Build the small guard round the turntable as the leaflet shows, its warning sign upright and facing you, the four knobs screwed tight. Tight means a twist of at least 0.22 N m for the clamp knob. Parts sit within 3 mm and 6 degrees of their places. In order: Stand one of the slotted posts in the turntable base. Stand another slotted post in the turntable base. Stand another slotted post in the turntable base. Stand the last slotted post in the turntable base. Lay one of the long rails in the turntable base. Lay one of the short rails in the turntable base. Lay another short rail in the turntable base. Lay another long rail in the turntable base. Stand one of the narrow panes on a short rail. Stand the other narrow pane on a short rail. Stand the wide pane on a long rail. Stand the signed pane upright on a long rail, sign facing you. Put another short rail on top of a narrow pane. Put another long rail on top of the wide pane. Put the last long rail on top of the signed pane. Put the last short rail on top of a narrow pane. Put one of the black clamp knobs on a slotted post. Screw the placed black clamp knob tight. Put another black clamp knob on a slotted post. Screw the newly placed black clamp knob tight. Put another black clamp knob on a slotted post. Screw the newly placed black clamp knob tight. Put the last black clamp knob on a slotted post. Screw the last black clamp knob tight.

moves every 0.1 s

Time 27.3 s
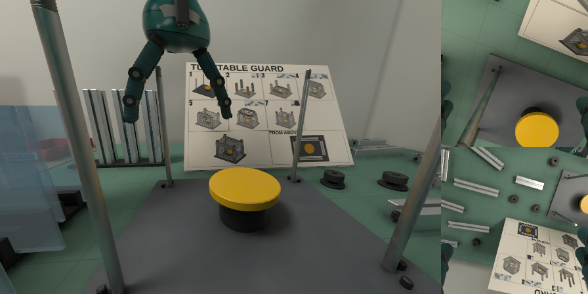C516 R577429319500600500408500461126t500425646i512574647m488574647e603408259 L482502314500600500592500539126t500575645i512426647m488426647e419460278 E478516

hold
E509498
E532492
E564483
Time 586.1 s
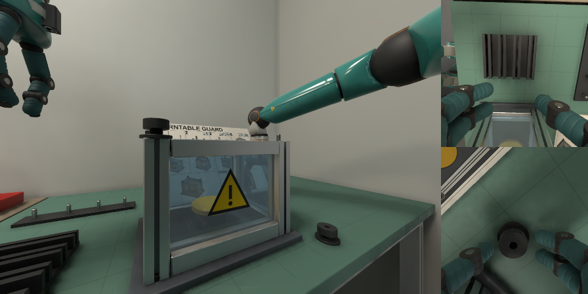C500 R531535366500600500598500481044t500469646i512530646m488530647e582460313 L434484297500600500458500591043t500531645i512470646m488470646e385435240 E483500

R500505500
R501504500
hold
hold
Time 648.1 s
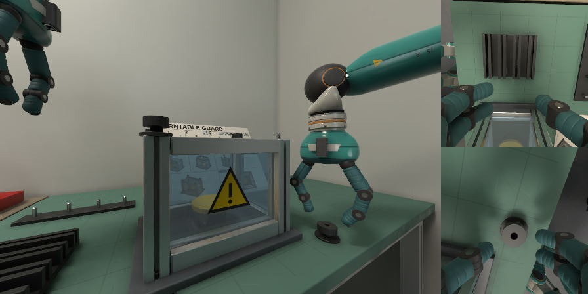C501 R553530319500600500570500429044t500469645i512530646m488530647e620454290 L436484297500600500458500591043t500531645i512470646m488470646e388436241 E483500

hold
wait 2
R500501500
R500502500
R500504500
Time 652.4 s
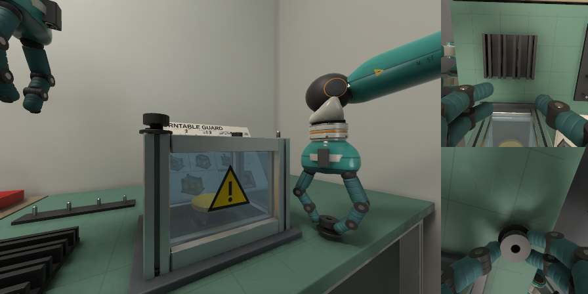C501 R554533319500600500571500429023t500479645i512520647m488518646e620454291 L436484297500600500458500591043t500531645i512470646m488470646e388436241 E483500

R502482500500494500500i500491497m500493498
R503482499500490500500
R505483499500486500500i500490497
R506483501500483500500t500511497m500492498
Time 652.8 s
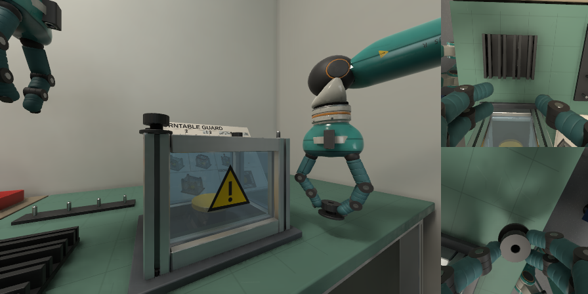C501 R555526319500600500578500438023t500479645i512520647m488518646e621453288 L436484297500600500458500591043t500531645i512470646m488470646e388436241 E483500

R506484501500482500500t500511496
R506484501500481500500
R506484500500481500500t500512496m500492497
R507484499500481500500
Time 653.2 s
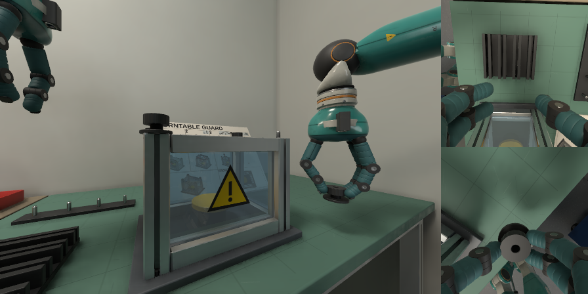C501 R558518319500600500594500465023t500479645i512520647m488518646e624451284 L436484297500600500458500591043t500531645i512470646m488470646e388436241 E483500

R505484499500481500500
R502483500500481500500
R500484500500481500500
R500485500500482500500
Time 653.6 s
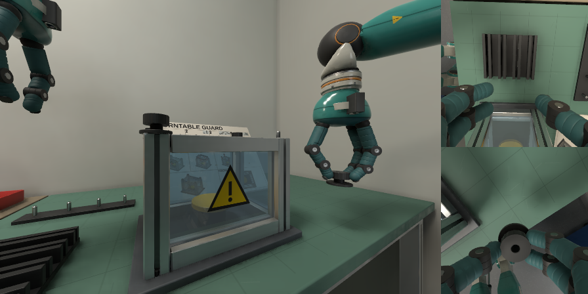C501 R559511319499600501600501494023t500479645i512520647m488518646e625451282 L436484297500600500458500591043t500531645i512470646m488470646e388436241 E483500

R499484500500482500500
R498484501500481500500e497494501
R498484502500481499500
R498484501500481500500
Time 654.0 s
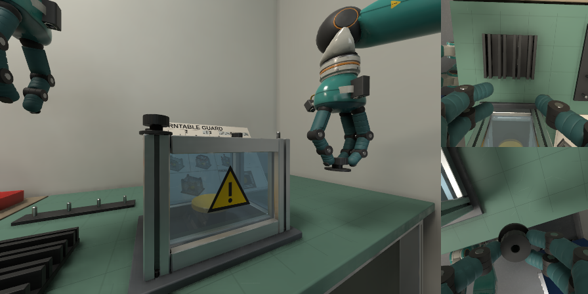C501 R559504319500600501598500522023t500479645i512520647m488518646e624449283 L436484297500600500458500591043t500531645i512470646m488470646e388436241 E483500

R499485500500481500500
R499485501500482500500
R498485501500482500500
R497485501500481500500
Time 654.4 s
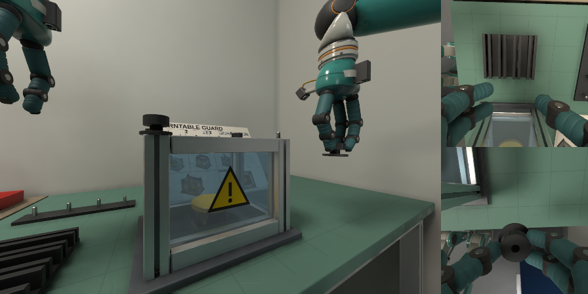C501 R558498320499600500588500548023t500479645i512520647m488518646e623448283 L436484297500600500458500591043t500531645i512470646m488470646e388436241 E483500

R497484500500481500500
R498484500500481499500
R498484500500481500500
R498484500500481500500
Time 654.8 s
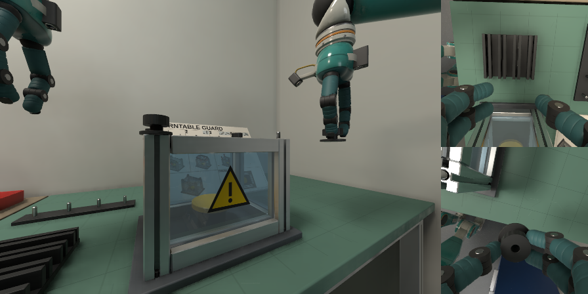C501 R557491320499600500570500572023t500479645i512520647m488518646e622447285 L436484297500600500458500591043t500531645i512470646m488470646e388436241 E483500

R498484501500482500500
R498484501500482500500
R498485501500481500500
R498486500500481500500e495494503
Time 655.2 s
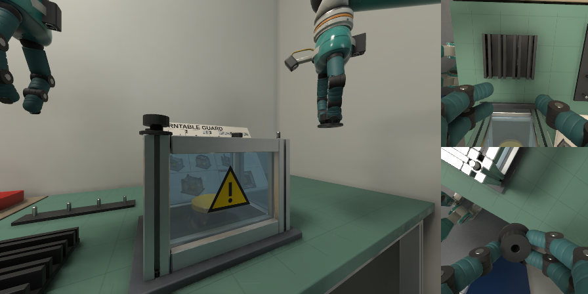C501 R556484320499600500547500589023t500479645i512520647m488518646e620446286 L436484297500600500458500591043t500531645i512470646m488470646e388436241 E483500

R495488500500481499500e494494504
R492491501500481500500e493495506
R490495501500482500500
R488496501500482500500
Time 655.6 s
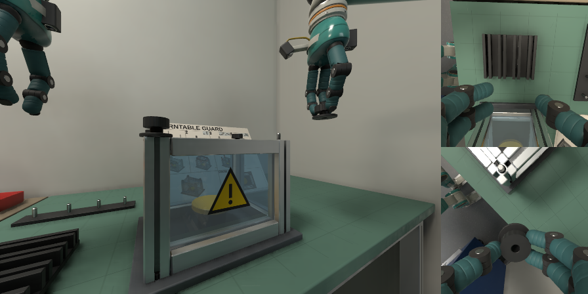C501 R553480320499600500520500598023t500479645i512520647m488518646e617444288 L437484297500600500458500591043t500531645i512470646m488470646e388436241 E483500

R487499501500481500500
R485499501500481500500
R485500502500481500500
R486500502500481500500
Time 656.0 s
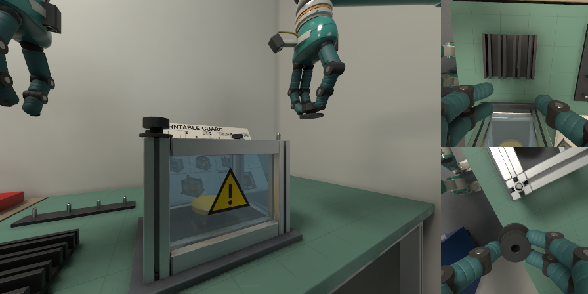C501 R547480321500600500490500600023t500479645i512520647m488518646e612444293 L436485297500600500458500591043t500531645i512470646m488470646e388436241 E483500

R486500502500482500500
R486500501501482500500e490497507
R485500501501481500500e490496506
R485499501500481500500
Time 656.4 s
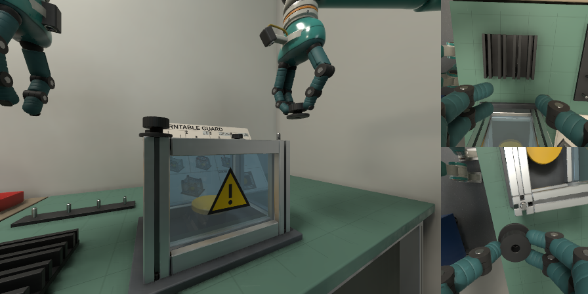C501 R540480321500600501463499593023t500479645i512520647m488518646e608443296 L436485297500600500458500591043t500531645i512470646m488470646e388436241 E483500

R485499501500481500500
R486500501500482500500
R488502501500484500500
R489503501500486500500i500489496
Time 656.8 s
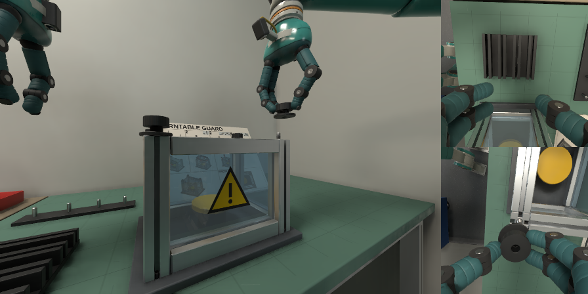C501 R534480322500600500439500579023t500479645i512520647m488518646e603443300 L436484297500600500458500591043t500531645i512470646m488470646e388436241 E483500

R492507501500490500500
R496512501
R500512500500499501500
R501509500
